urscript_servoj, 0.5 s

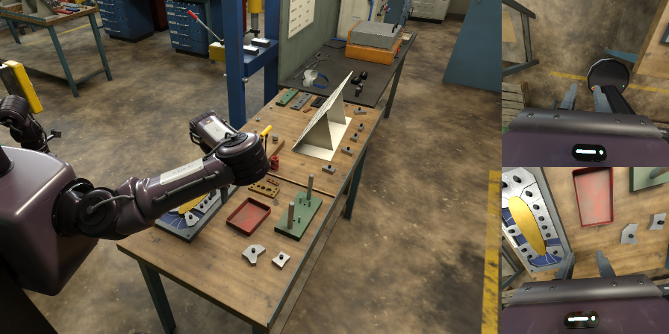R joints 126 59 -134 111 -72 12 -19, 442 -313 1041, 0 1 -100, -41 -91 -1, 41. L joints 124 67 -120 134 -82 10 -36, 349 255 1065, 0 0 -100, -18 -98 0, 31. Torso joints 817. Base. Camera -306 -641 1826, 74 21 -63, 26 -97 -2
servoj([2.1963, 1.0366, -2.3341, 1.9356, -1.2625, 0.2120, -0.3359]) # right
rq_move(160) # right
servoj([2.1635, 1.1689, -2.0988, 2.3384, -1.4297, 0.1758, -0.6257]) # left
rq_move(182) # left
set_torso([0.817])
set_base([0.000, 0.000, 0.0000])

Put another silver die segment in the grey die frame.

servoj([2.0878, 1.3902, -2.3046, 1.9199, -1.3244, 0.0107, -0.5848]) # right
rq_move(180) # right
servoj([2.1634, 1.1665, -2.0985, 2.3365, -1.4300, 0.1766, -0.6255]) # left
set_base([0.000, 0.000, 0.0001])
